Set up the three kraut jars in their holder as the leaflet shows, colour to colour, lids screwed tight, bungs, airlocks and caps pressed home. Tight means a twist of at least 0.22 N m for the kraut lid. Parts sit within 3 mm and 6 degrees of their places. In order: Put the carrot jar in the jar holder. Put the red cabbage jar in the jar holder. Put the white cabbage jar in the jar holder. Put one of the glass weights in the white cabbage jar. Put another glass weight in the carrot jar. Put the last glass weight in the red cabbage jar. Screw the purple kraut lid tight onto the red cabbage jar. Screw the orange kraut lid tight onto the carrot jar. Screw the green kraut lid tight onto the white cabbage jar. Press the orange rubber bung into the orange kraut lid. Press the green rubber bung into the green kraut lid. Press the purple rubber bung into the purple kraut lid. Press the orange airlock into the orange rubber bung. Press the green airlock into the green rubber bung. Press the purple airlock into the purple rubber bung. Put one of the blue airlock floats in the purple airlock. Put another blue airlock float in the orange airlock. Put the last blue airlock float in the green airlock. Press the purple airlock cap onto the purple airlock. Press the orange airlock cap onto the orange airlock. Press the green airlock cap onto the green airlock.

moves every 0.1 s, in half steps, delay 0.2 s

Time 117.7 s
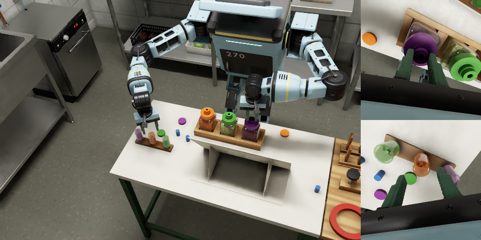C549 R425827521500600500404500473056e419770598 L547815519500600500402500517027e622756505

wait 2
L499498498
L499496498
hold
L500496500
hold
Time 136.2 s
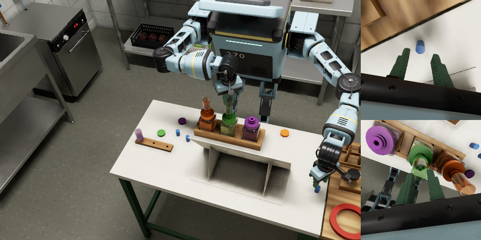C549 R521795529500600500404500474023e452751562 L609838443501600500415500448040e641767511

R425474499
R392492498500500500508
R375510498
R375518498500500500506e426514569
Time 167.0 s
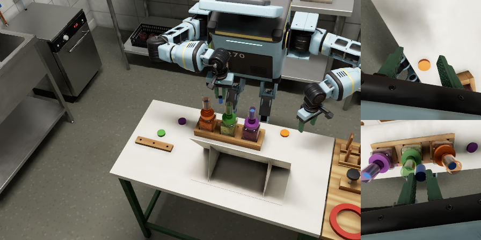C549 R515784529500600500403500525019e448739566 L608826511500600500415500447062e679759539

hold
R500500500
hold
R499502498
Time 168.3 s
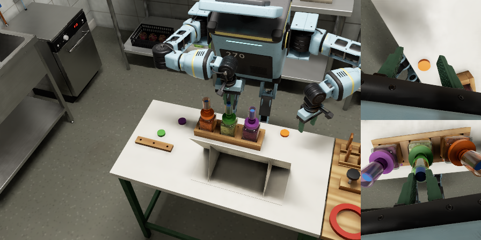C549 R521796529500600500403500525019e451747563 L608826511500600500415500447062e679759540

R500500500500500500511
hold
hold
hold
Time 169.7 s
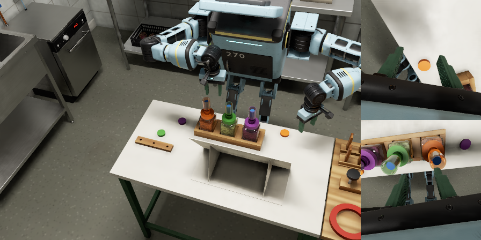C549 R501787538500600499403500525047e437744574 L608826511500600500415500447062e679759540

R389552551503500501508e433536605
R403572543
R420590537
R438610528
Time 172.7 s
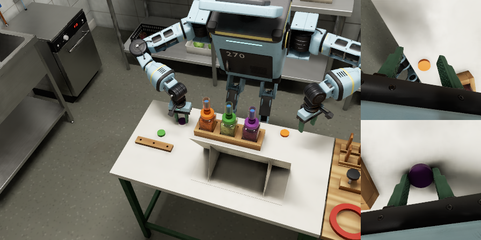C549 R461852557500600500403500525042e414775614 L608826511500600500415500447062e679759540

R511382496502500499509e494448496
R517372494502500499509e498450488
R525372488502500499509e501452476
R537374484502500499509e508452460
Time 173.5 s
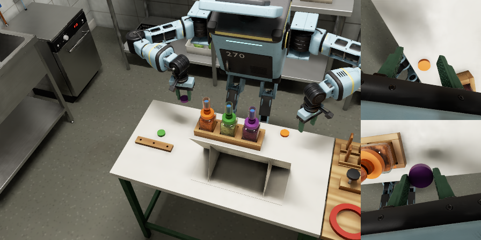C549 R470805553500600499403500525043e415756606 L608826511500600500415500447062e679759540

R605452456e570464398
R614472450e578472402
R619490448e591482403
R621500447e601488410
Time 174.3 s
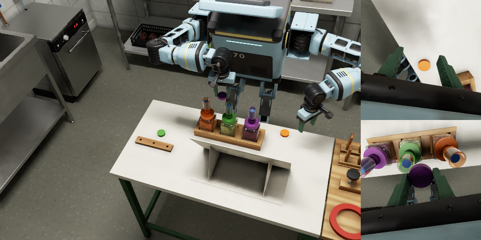C549 R517788532500600500403500525043e449742565 L608826511500600500415500447062e679759540

R596512459
R568510470
R534506483
hold
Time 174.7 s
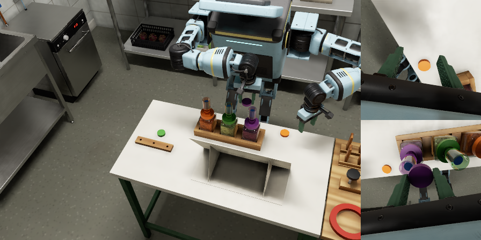C549 R542790522500600500403499525043e473743554 L608826511500600500415500447062e679759539

R497502499
hold
hold
hold
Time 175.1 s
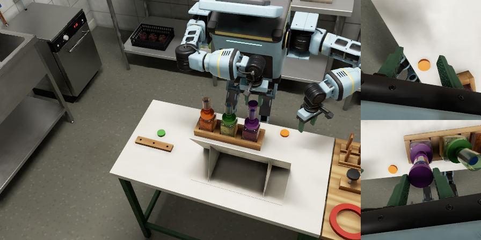C549 R547790519500600499403500525043e478743553 L608826511500600500415500447062e679759540

R500504500
R498520501
R498538501
R498534501
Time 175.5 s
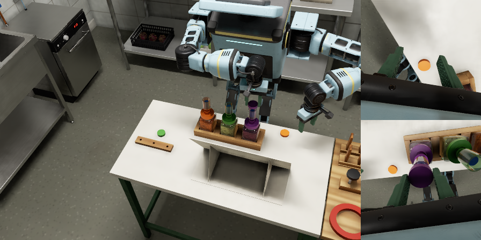C549 R547791519500600499403500525043e478744553 L608826511500600500415500447062e679759540

R500516500e499518498
hold
hold
hold
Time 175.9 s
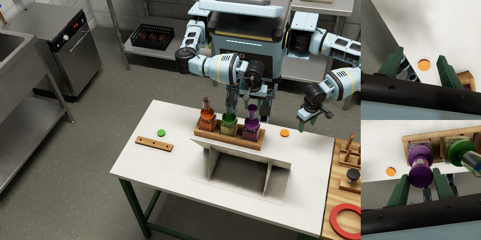C549 R546797519500600500403500525043e477748553 L608826511500600500415500447062e679759540

R501500502500500500514
R501500502500500500510
R500500500
hold
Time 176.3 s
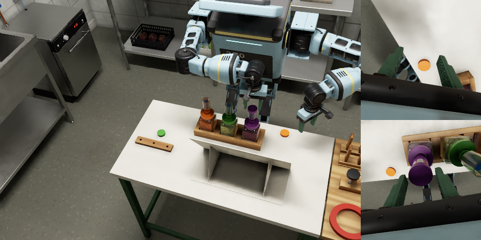C549 R547797520500600499403500525057e477748553 L608826511500600500415500447062e679759540

R500498500
R499488498
R499480498
R500486500
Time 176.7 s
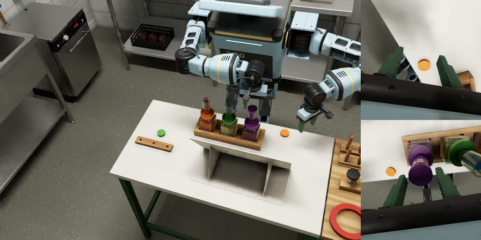C549 R546797520500600500403500525053e477748553 L608826511500600500415500447062e679759540

hold
hold
R500500500500500500460
R500500500500500500460
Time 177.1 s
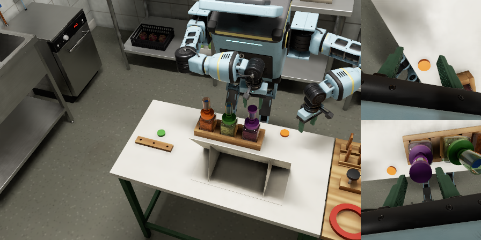C549 R547794520500600500403500525053e477747553 L608826511500600500415500447062e679759540

R500500500500500500462
hold
hold
hold
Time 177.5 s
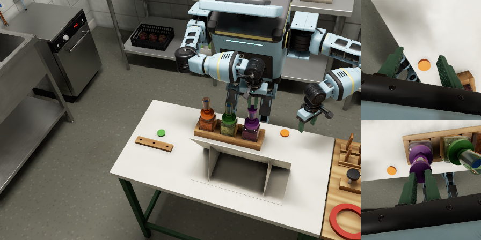C549 R547794520500600500403500525008e477747553 L608826511500600500415500447062e679759540

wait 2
R500502500
R500510500
R500516500e501518497
R499512498e501520497
R500504500
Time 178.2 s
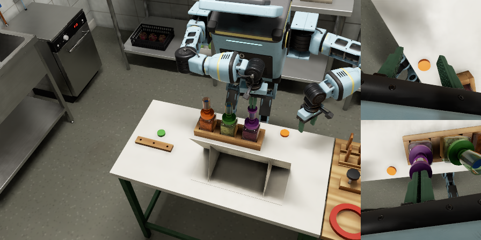C549 R547795519500600499403500525003e477748553 L608826511500600500415500447062e679759540

hold
hold
hold
R500494500
R500486500e504504499
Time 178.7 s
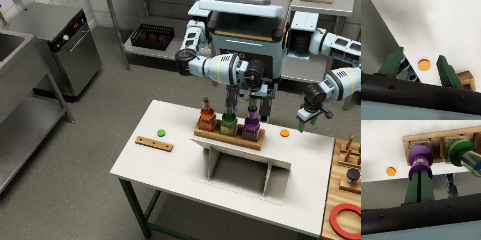C549 R546797519500600500403500525003e477750552 L608826511500600500415500447062e679759540

R500486500e504508499
R500494500
hold
hold
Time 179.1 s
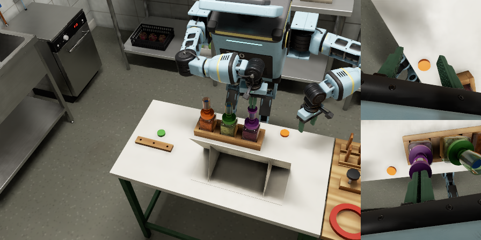C549 R546794519500600500403500525003e477751552 L608826511500600500415500447062e679759540

R500498500 L477512517
R496492501500500500506 L450528536
R476476505 L428544551
R452462508500500500507 L418554559
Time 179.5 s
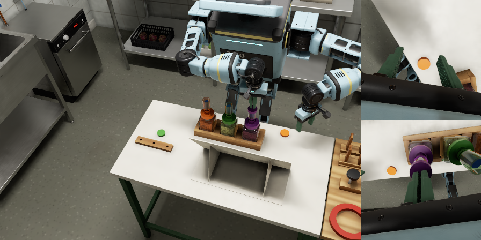C549 R547794519500600500403500525003e478751552 L605828514500600500415500447062e678759538

R419472512e427480522 L437558548e440526444
R389490517500500500509e400476536 L466554528
R377504521e390488549 L485532512
R376510522502500499509
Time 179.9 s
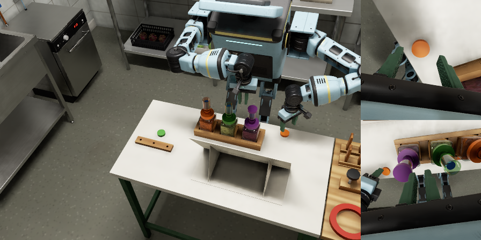C549 R533788522500600499403500525022e468747555 L590840524500600500415500447062e666764525

R376522522503500501500
R377526519501500502510
R377528519
R377528519502500499509e422518577
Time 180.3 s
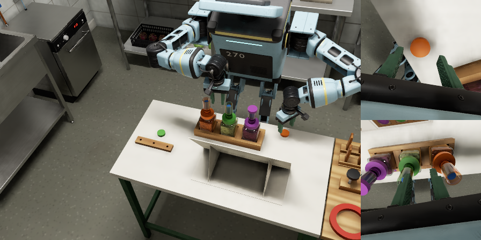C549 R505791526500600499403500525040e444748567 L589843525500600500415500447062e663766524

R379530519
R379534519501500502510
R381542520
R385548518
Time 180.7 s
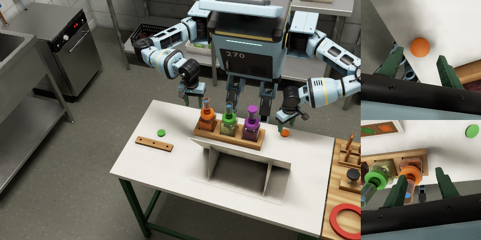C549 R478798531501600500403501525059e427753584 L589843525500600500415500447062e663766524

R389556519
R395566517e473520564
R404580513e480522555
R415592513e487528544
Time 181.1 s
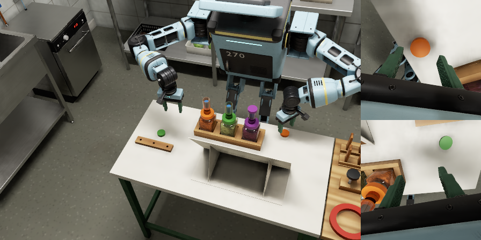C549 R453809535500600500403500525062e417760601 L589843525500600500415500447062e663766524

R435604510
R453606507
R474590506
R491564504
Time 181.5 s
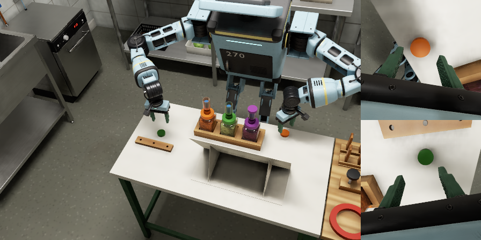C549 R436831538500600501403500525062e414766610 L589843525500600500415500447062e663766524

R500534500
hold
hold
hold
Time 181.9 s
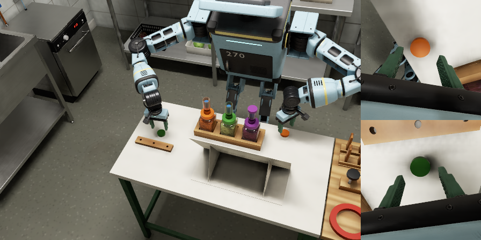C549 R433843538500600500403500525062e415771611 L589843525500600500415500447062e663766524

L499526503
L498550505
L499550503
L500536500500502500500
L500520500
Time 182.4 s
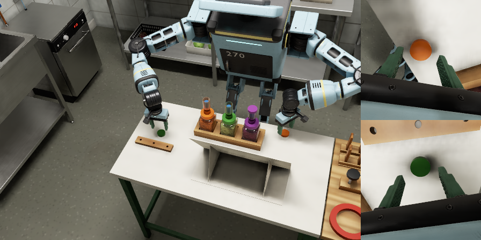C549 R433843538500600500403500525062e415771611 L589848526500600500415500447062e662768523

hold
hold
L500500500500500500470
hold
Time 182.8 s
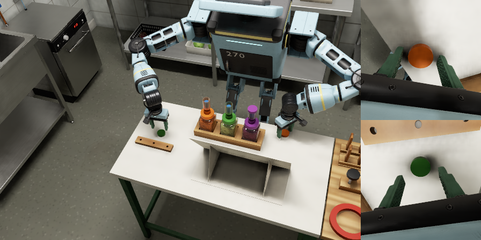C549 R433843538500600500403500525062e415771611 L589853526500600500415500448062e661771523

hold
hold
hold
hold
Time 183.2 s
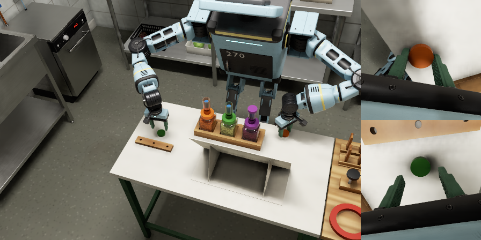C549 R433843538500600500403500525062e415771611 L589853526500600500415500448042e661771523

L500490500500500500497
L498474501
L496438500
L494404500500498500509
L485382501502500499509e498450494
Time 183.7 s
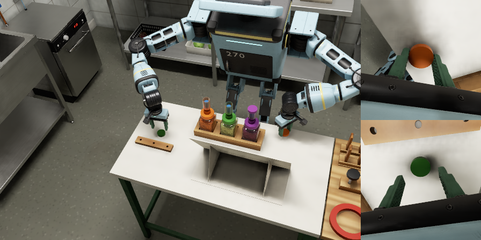C549 R433843538500600500403500525062e415771611 L589851526500600500415500448042e662770523

L474374504501500497509e487444482
L459374505499500498509e466446472
L446380506500500500509e447444467
L431390509502500499509e424440458
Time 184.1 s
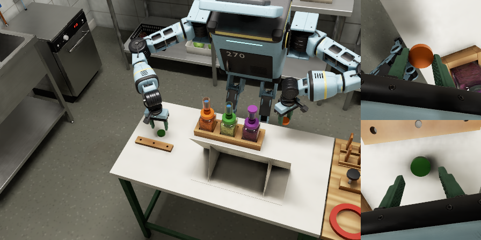C549 R433843538500600500403500525062e415772611 L586826526500600500415500447043e662760522

L414400511
L399416515
L387430518
L379446519e369452475
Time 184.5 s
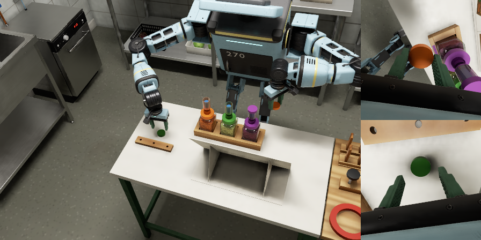C549 R434843538500600500403500525062e415772611 L571802528500600500415500447043e646747513

L374458518
L372468519
L372476519
L370480518499500503509
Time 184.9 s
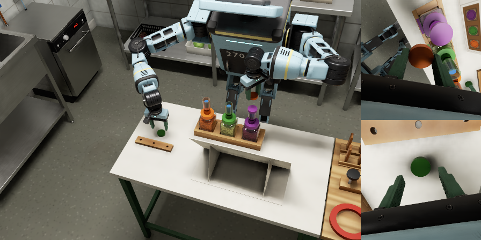C549 R433843538500600500403500525062e415771611 L545789532501600500415501447043e617737508

L370484518e377484530
L371498515e384490538
L377512515
L409532509
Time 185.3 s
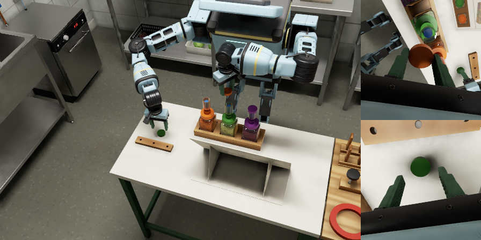C549 R433843538500600500403500525062e415771611 L516784537501600501415501447043e588734512

L446542504
L477528500
hold
hold
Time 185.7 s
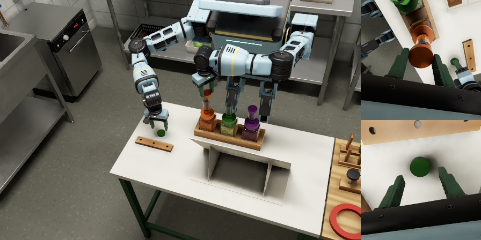C549 R433843538500600500403500525062e415771611 L496789539501600500415501447043e570736519

hold
hold
hold
L502508499
L500526500
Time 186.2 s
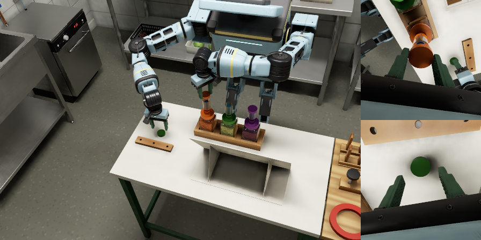C549 R433843538500600500403500525062e415771611 L495791539500600500415500447043e569737519

L500542500
L501536502
L500516500
L500504500
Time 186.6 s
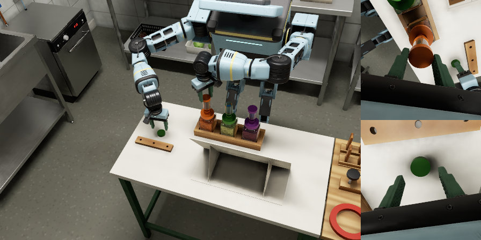C549 R433843538500600500403500525062e415771611 L495797539500600500415500447043e569740518

hold
hold
L500500500500500500514
L500498500500500500510
hold
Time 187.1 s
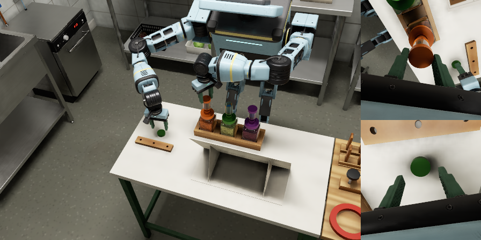C549 R433843538500600500403500525062e415771611 L495798539500600500415500447043e569741518

L500500500
L500496500
L500484500
L499476498500500500460
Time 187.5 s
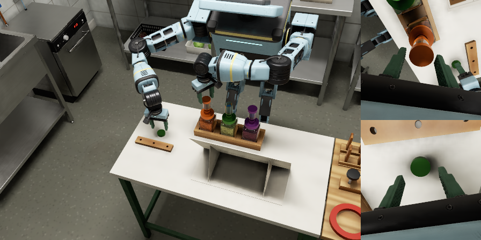C549 R433843538500600500403500525062e415771611 L495798540500600500415500447053e569741518

L502486499500500500460
L500496500500500500469
hold
hold
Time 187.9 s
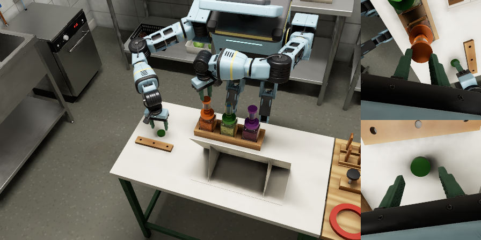C549 R433843538500600500403500525062e415771611 L495794539500600500415500447024e570739518

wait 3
L500502500
L502510499
L501516497e500516496
hold
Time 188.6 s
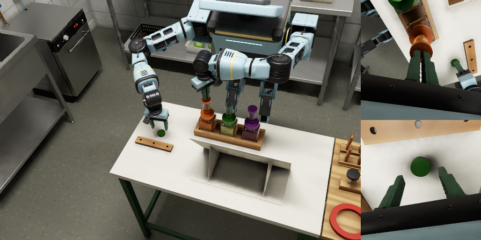C549 R433843538500600500403500525062e415771611 L495794539500600500415500447005e569739518

L500504500
hold
hold
L500500500
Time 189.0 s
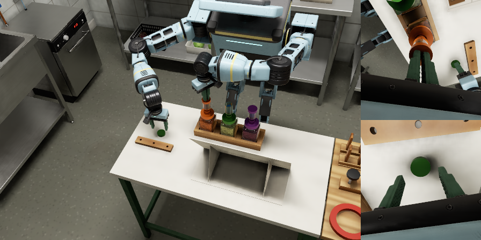C549 R433843538500600500403500525062e415771611 L495797539500600500415500447005e569741518

L500494500
L500486500
L500486500
hold
hold
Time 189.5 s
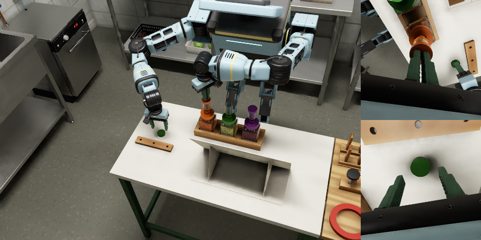C549 R433843538500600500403500525062e415771611 L495795539500600500415500447005e570741518

hold
R500526500 L500496500
R502548499 L504492499500500500504
R502550499 L530486489
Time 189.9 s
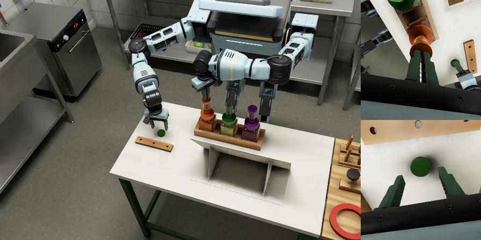C549 R433843538500600500403500525062e415771611 L495794539500600500415500447005e570740518

R500538500500500500470e502508495 L562482476500500500507
R501520502 L592484465
L612488457500500500508
L619492452
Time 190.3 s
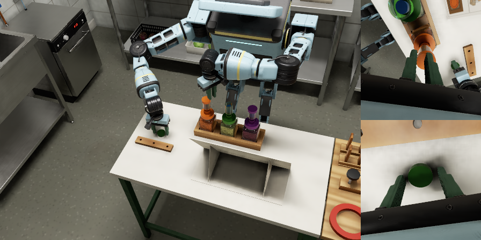C549 R433853539500600501403500525052e416775610 L505791536500600500415500447015e576739515

R500502500 L621498454502500499508
R500502500 L623502453
L623502453501500497509
L624502455
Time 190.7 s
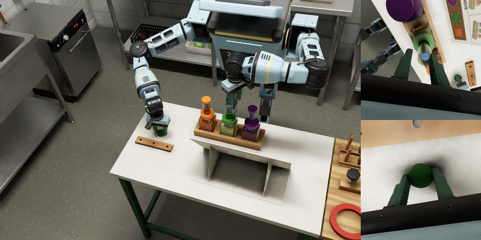C549 R434853538500600500403500525041e416775610 L531790525499600500415499447031e603740507

L622502455e627514520
L621504454e625512531
L621506452e618516540
L619512452e608522547
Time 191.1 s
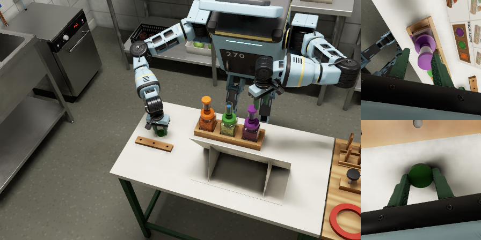C549 R434853538500600500403500525041e416775610 L558790515499600500415500447040e631743509

L612516457e601526551
L587524469e572522543
L556526479
L526518490
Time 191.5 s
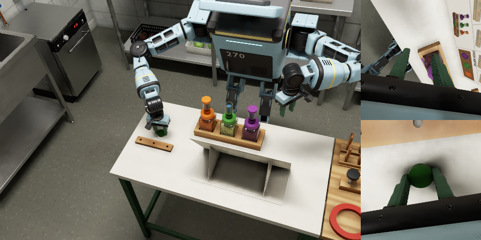C549 R434853539500600500403500525041e416775610 L583793505499600500415500447040e656748519

L507508497
hold
hold
R502490499500500500509
R502474499
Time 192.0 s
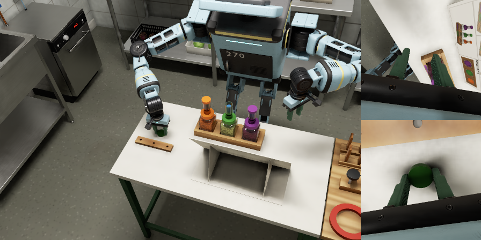C549 R434853538500600500403500525041e416775610 L589797503500600500415500447040e663750523

R502442499500500500509
R506412498500500500509
R514392497500500500509
R523384498500500500509
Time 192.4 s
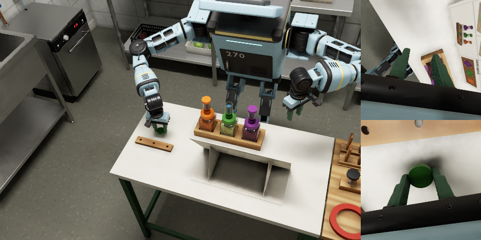C549 R434847538500600500403500525042e415772611 L589797503500600500415500447040e663750523

R535384495500500500509e498456490
R544388496502500499509e502456482
R558394495e506462472
R572404492502500499509e513464461
